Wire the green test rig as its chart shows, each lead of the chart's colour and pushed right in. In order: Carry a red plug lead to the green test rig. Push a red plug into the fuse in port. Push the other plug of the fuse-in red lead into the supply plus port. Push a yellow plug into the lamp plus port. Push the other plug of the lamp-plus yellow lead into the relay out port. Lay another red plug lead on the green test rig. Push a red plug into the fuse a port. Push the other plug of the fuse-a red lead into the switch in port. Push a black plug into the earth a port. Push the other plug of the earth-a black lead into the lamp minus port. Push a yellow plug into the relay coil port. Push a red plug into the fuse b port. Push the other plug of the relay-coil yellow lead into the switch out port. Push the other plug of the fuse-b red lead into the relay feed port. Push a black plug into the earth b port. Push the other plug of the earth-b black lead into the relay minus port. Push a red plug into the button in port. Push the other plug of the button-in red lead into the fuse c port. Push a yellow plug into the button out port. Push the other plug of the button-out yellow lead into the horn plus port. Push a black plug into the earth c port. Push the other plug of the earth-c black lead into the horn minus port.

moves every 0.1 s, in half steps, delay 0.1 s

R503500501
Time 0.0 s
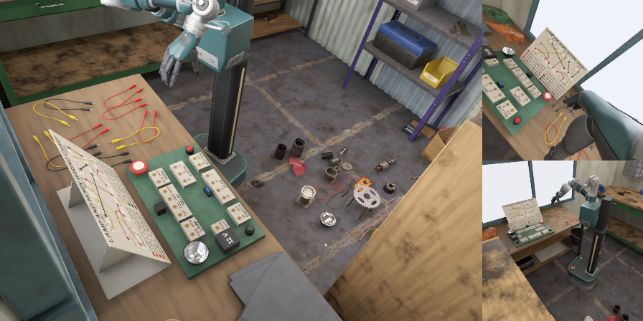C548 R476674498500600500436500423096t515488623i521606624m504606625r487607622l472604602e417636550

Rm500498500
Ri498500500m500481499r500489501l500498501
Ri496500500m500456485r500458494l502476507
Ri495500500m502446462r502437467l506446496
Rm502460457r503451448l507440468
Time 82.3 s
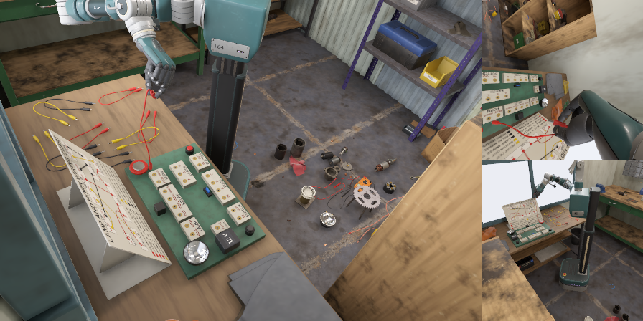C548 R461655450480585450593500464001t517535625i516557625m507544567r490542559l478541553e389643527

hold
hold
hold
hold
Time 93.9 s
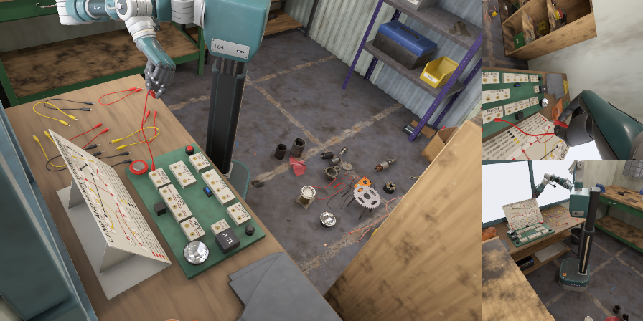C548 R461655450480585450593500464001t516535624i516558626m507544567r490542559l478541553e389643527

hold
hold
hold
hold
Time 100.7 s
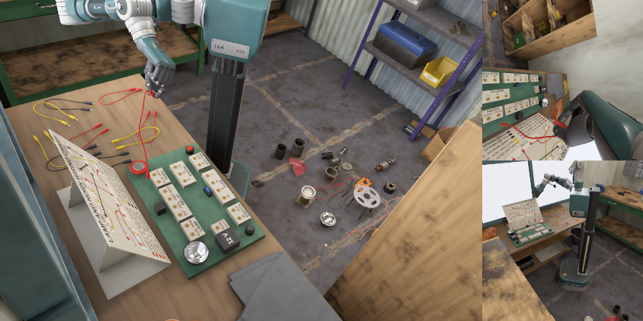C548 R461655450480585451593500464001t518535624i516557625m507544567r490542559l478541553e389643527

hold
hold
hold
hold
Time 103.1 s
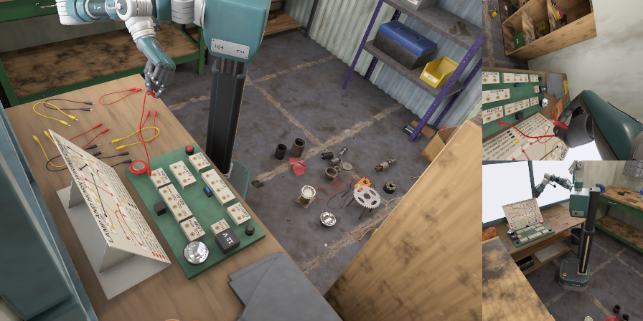C548 R461655450480585450593500464001t517535624i516557625m507544567r490542559l478541553e389643527

R512500498500502500500
R518500496500504500500
R527500493498506501500
R537500490498510501500
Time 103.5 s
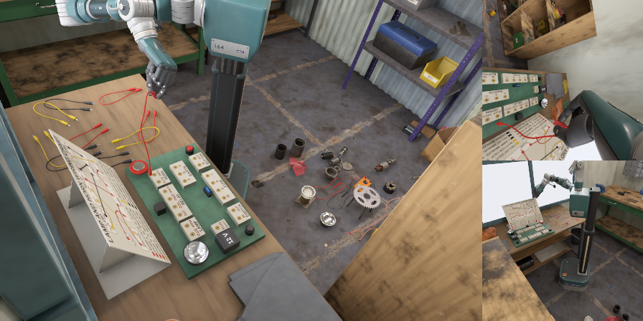C548 R462655449480585451593500462001t517535624i516557625m507544567r490542559l478541553e390643525

R550502485499512503500t499505499
R559502480499516503500
R571500474498520501500
R578500469498522501500
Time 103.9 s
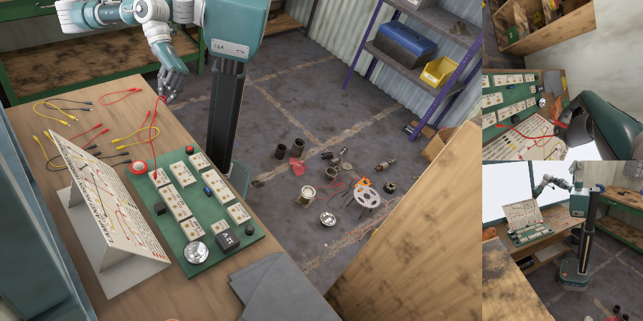C548 R473656445474584452588501453001t517534624i516557625m507544567r490542559l478541553e397642509

R588502466497524503500
R596504465497526503500
R600502466496526501500t500506498i501494498e594480405
R601502468496526501500t500507498i501493498m500500499
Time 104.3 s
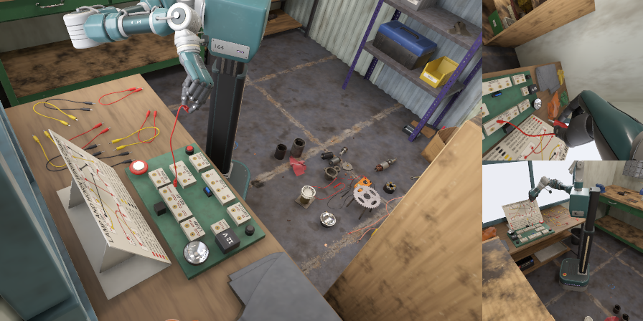C548 R490656438465583457579501438001t516535624i516557625m507544567r490542559l478541553e415639488

R596502472494524502500t500509497i501492497m500500498r500501499l501501499
R592504473497522503500t500510497i501490497m500500497r500501498l500501498
R580502475496520501500t500508498i501492498e590480454
R568502477498518501500t500505499i501495499
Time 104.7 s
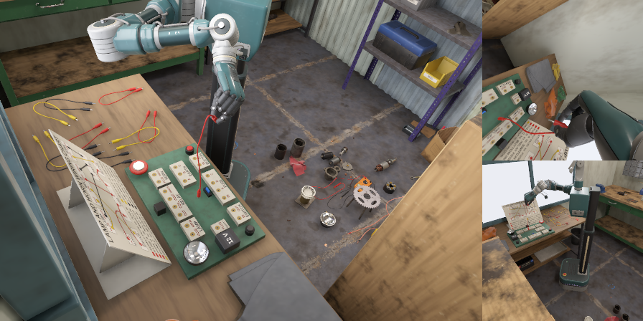C548 R509657431457582462567501426001t516535624i516557625m507544564r490543557l478541552e436635475

R551502483498514501500t500506498i501494498l501500500
R540500486498510501500t500505498i501495498m500500501r500499501l501500501
R527502493498506501500l501499501
R518500496498504501500m500500502l500499501
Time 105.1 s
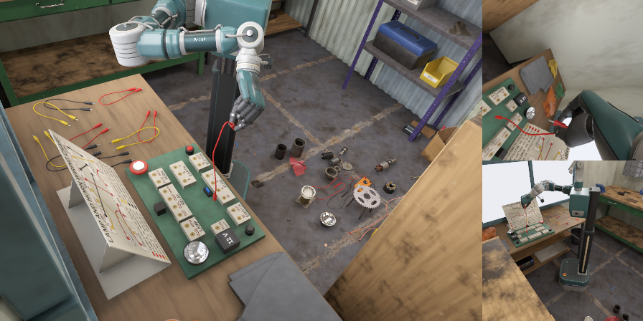C548 R519658427453581466559500420001t516534624i516557625m507544564r490542557l479541552e447633471

R510500499r500500501
R506502500
R503508501498500501500
R501518502499500503500
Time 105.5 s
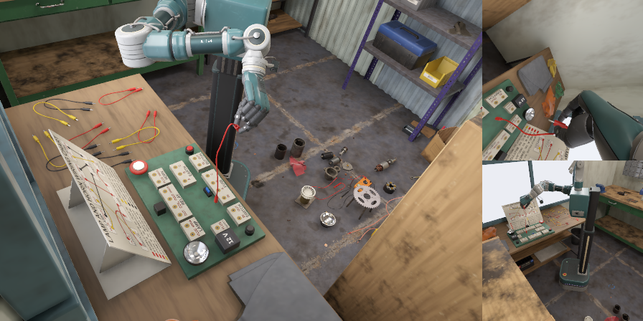C548 R520658427452581466558500419001t516534624i516557625m507544566r490542558l478541553e448633470

R498534501498500505500
R497546497496500506500
R494552496494500506500
R490552495494500508500
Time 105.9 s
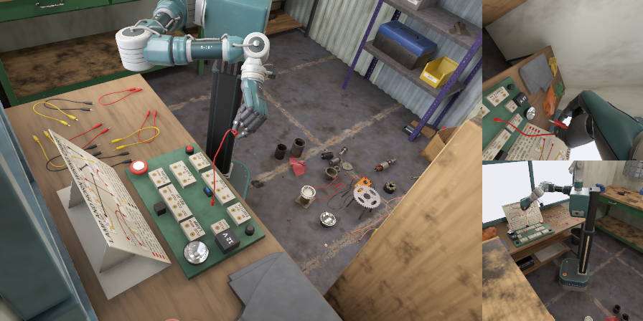C548 R520664426450579464558500419001t516534624i516557625m507544566r490542558l478541553e448636470

R482550491493500511500
R479548488493500511500
R478548486491500511500e491514503
R483550487491500511500
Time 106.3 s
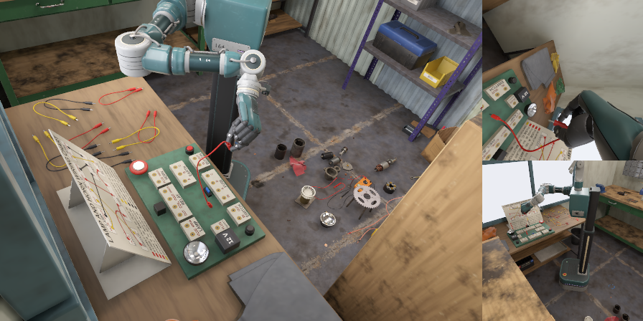C548 R516674424445574461558500419001t516534624i516557625m507544566r490542558l478541553e446641471

R492552490491496510500
R500552494492494509500
R507552496492492509500
R509552495491490511500
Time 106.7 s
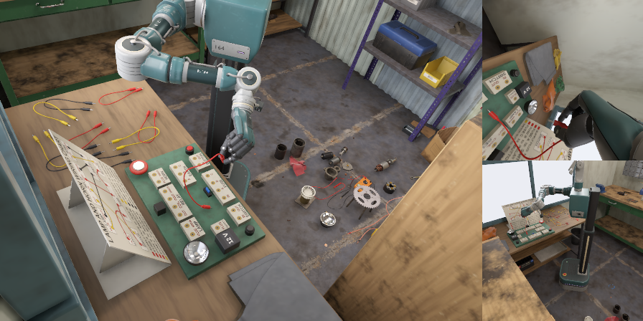C548 R513686421441567455560500420001t516534624i516557625m507544566r490542558l478541553e446646471

R511554494491490511500e512520498
R510554492491490510500
R514552491492490509500
R516552492492488509500t501505499
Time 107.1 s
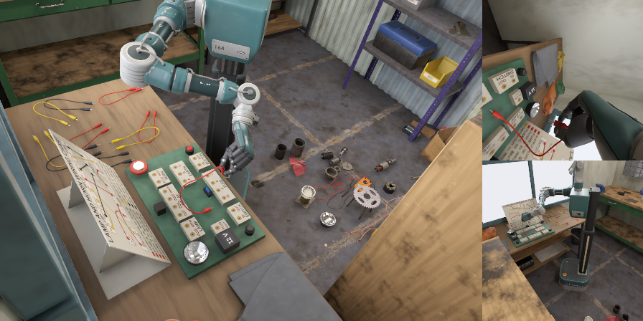C548 R515697419439559447566500425001t516534624i516557625m507544566r490542558l478541553e448651471

R521552493492486507500
R521552495492482507500e511520501
R523552492494480506500
R524550490493480504500
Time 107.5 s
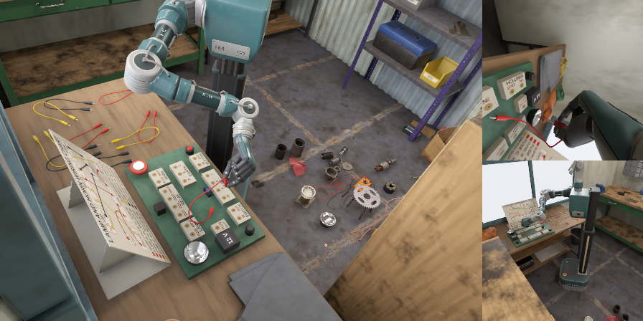C548 R518706417442553439572500431001t517534624i516557625m507544566r490542558l478541553e450655471

R525548487493480504500
R528544488493480504500t501507498i501494498
R528542488493480504500t501506498i501495498
R527538491493482504500t501505499i500495499e517514501
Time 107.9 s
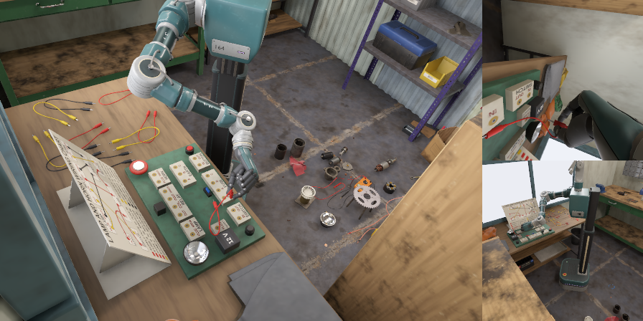C548 R524716414449548429581500442001t517534624i516557625m507544566r490542558l478541553e453659471

R521528493495486504500
R515518495497490503500
R508510497
hold
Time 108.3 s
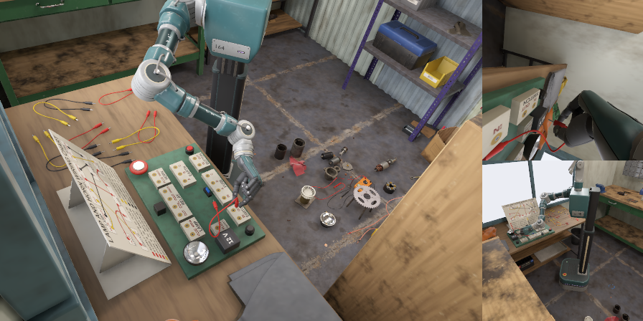C548 R528722411455544422587500450001t517535624i516557626m507544566r490542558l478541553e455662471

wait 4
R501498502
hold
hold
hold
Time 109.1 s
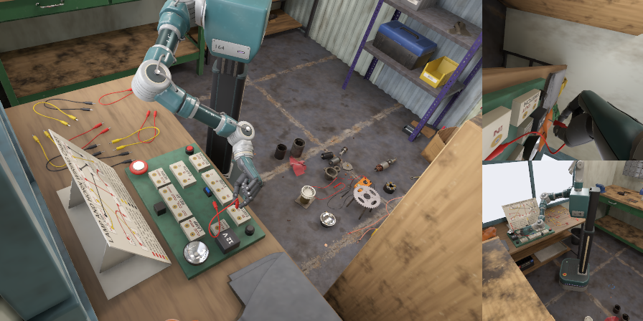C548 R528723411456544422587500451001t517535624i516557626m507544566r490542558l478541553e456662471

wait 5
R505504502t499505499i501495498
R511508501498500501500
R517516501496500501500
R519522500494500502500e517532507
R515526501494500502500
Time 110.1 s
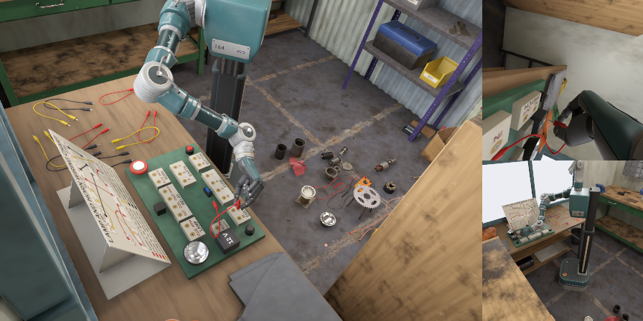C548 R530725411455542421587500451001t516534625i516557625m507544566r490542558l478541553e459665472

R509524501494500502500e508538512
R504524501
R500526500498500501500
R502520499
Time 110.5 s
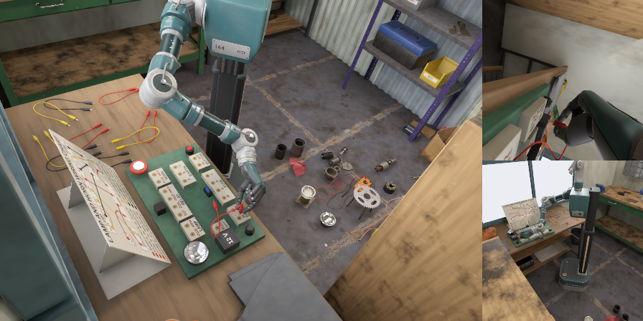C548 R532729411455540420587500450001t516534625i516557625m507544566r490542558l478541553e460671473

R501514502
R501506502
hold
hold
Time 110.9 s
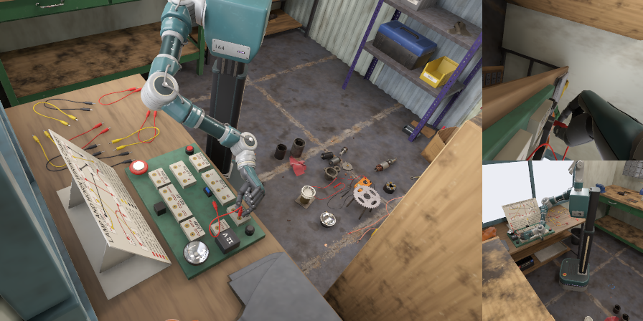C548 R532733411455539420587499451001t516534625i516557625m507544566r490542558l478541553e461673474

hold
hold
hold
hold
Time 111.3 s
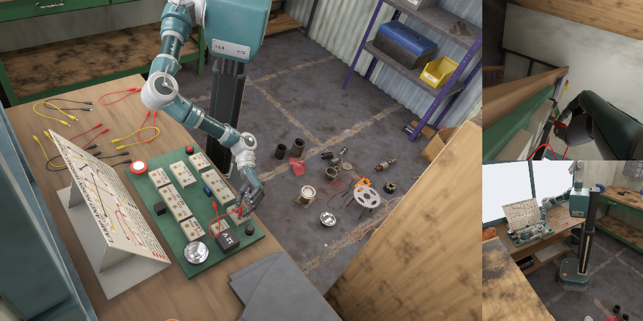C548 R532733410455539420587499451001t516534625i516557625m507544566r490542558l478541553e461673474

R503500503
R504500505
R506500504
R503502503
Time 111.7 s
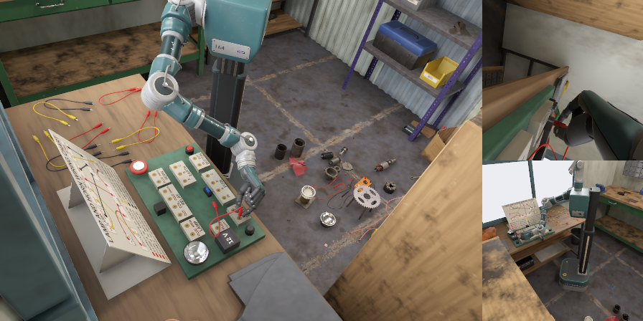C548 R532733411455539420587499451001t516534625i516557625m507544566r490542558l478541553e461673474

R503502503t501506498
R501502504
R501502502
hold
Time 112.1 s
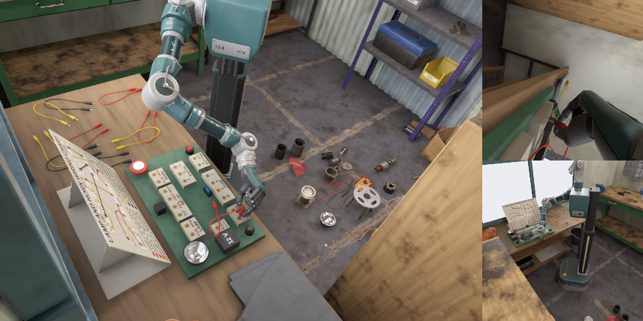C548 R533733411455539420587499451001t517535624i516557625m507544566r490542558l478541553e461674474

R500502500
R503502501
R503502501
R501502502
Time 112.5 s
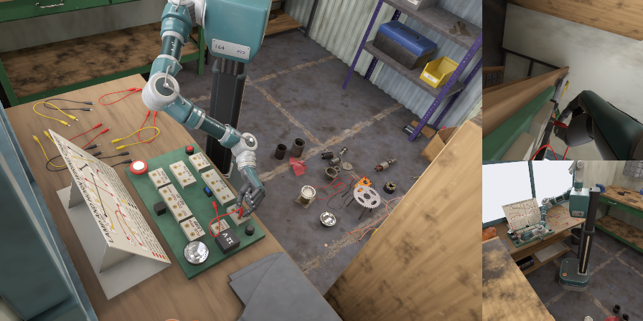C548 R533734411455539420587499451001t516535624i516557625m507544566r490542558l478541553e461674474

R501500502t501507498i501493498
Rm500500499r500500499
R501498502t502507498l500501499
Rm500500498
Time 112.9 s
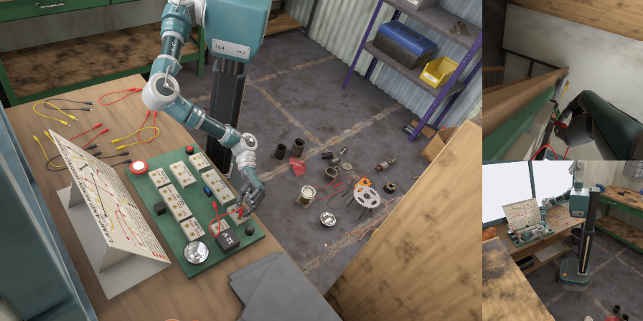C548 R533734411455539420587499451001t516535624i516557625m507544565r490542558l478541553e461674474

hold
hold
Rt501505499i501495499m499500500
Rm499500501l501500501
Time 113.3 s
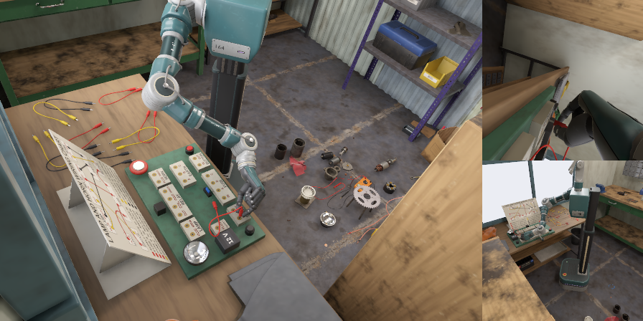C548 R533734411455539420587499451001t517535624i516557625m507544564r490542558l478541552e461674474

R500498500i501495498r500500501
R500496500m500500502l501499501
hold
R500498500
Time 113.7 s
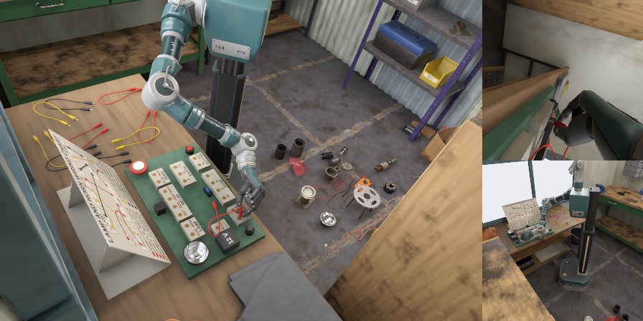C548 R532733411455539420587499451001t517535624i516557625m506544566r490542558l479541553e461674474

R499498498
hold
R501498497
hold
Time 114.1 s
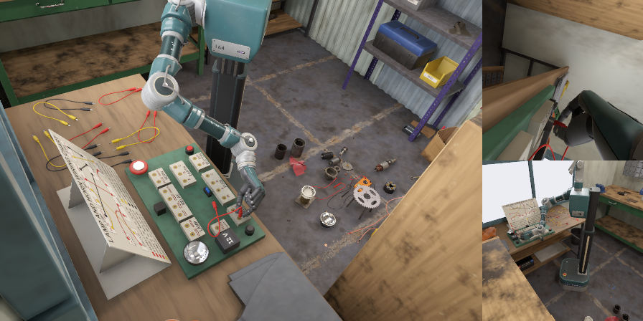C548 R532733410455539420587499451001t517535624i516557625m506544566r490542559l479540553e461673474

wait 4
R501500504
R499502503
R499502503
hold
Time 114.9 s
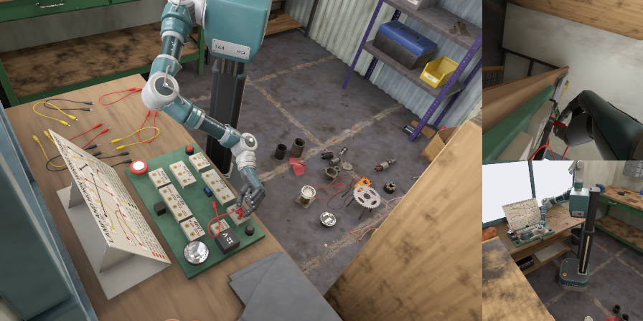C548 R532733410455539420587499451001t517535624i516557625m506544566r490542559l479540553e461674474

R503500501
R503502501
R501502502
R501502502
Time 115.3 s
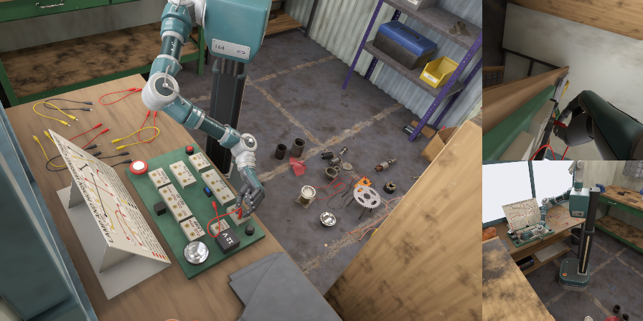C548 R532734410455539420587499451001t517535624i516557625m506544566r490542559l479540553e461674474

R501502502
hold
R501502502
R501502502
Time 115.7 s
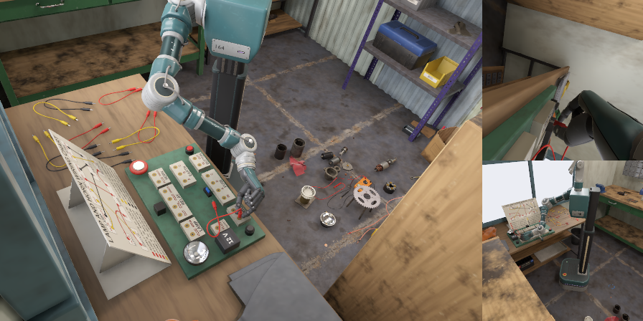C548 R532734410455539420587499451001t517535624i516557625m506544566r490542559l479540553e461674475

R501504502
hold
R503504501t500506498i500494498
R501504502t501506498
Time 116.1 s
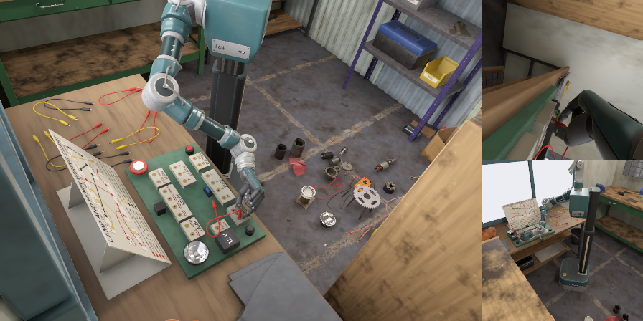C548 R532735410455539420587499451000t517535624i516557625m506544566r490542559l479540553e461675475

Rt502507498i501493498m500500499
R501498502t502505499i501495499r499500499l500501499
hold
Rt500503499
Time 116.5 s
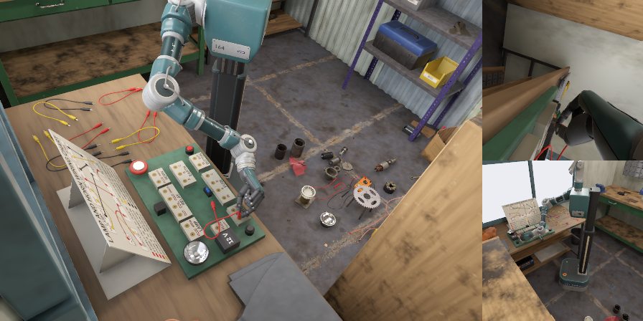C548 R532735411455539420587499451000t517539623i517553624m506544565r490542558l479541553e461675475

Ri500497499
hold
R500498500
Ri500498500l500499501
